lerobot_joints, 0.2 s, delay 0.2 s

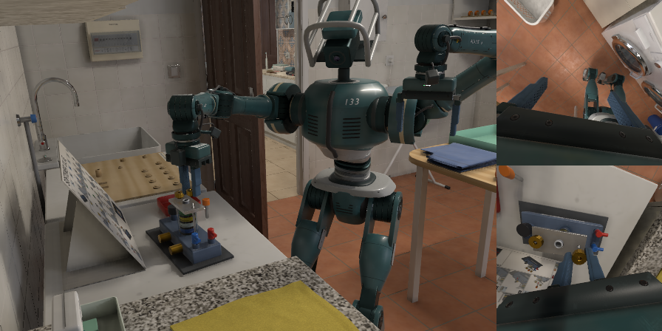R joints 102 13 -96 37 -80 98 -152, 629 -175 1028, 0 0 -100, 7 100 0, 25. L joints -1 126 29 114 134 -96 36, 319 313 1157, 0 0 -100, 0 -100 0, 110. Torso joints 354. Base. Camera 1408 499 1411, -80 -52 -30, -53 85 -5
{"right_j1.pos": 102.5, "right_j2.pos": 12.7, "right_j3.pos": -96.4, "right_j4.pos": 36.7, "right_j5.pos": -79.9, "right_j6.pos": 97.7, "right_j7.pos": -151.9, "right_grip.pos": 23, "left_j1.pos": -0.8, "left_j2.pos": 125.8, "left_j3.pos": 28.7, "left_j4.pos": 113.7, "left_j5.pos": 133.7, "left_j6.pos": -96.4, "left_j7.pos": 36.0, "left_grip.pos": 100, "t1.pos": 354.3, "forward.pos": 0.0, "left.pos": 0.0, "turn_left.pos": 0.0}

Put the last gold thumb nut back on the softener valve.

{"right_j1.pos": 100.4, "right_j2.pos": 14.1, "right_j3.pos": -96.8, "right_j4.pos": 39.6, "right_j5.pos": -80.5, "right_j6.pos": 95.2, "right_j7.pos": -150.5, "right_grip.pos": 14, "left_j1.pos": -0.8, "left_j2.pos": 125.7, "left_j3.pos": 28.7, "left_j4.pos": 113.7, "left_j5.pos": 133.7, "left_j6.pos": -96.4, "left_j7.pos": 36.0, "left_grip.pos": 100, "t1.pos": 354.3, "forward.pos": -0.1, "left.pos": 0.0, "turn_left.pos": 0.0}
